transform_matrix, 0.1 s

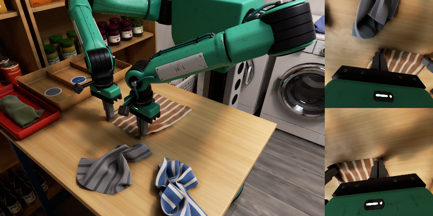R 594 -80 24, 0 5 -100, 5 -100 -5, 3. L 582 77 25, 0 -4 -100, 5 -100 4, 3. Base. Camera 995 529 551, -61 -54 -58, -66 75 -1
right matrix: 0.999 0.046 0.000 0.594 0.046 -0.998 0.046 -0.080 0.002 -0.046 -0.999 0.024; gripper: 0.003
left matrix: 0.999 0.048 0.001 0.582 0.048 -0.998 -0.042 0.077 -0.001 0.042 -0.999 0.025; gripper: 0.003
base: 0.000 0.000 0.000

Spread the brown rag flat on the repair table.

right matrix: 0.999 0.046 -0.002 0.598 0.046 -0.998 0.034 -0.081 0.000 -0.034 -0.999 0.016; gripper: 0.005
left matrix: 0.999 0.048 0.001 0.586 0.048 -0.998 -0.029 0.076 -0.001 0.029 -1.000 0.017; gripper: 0.004
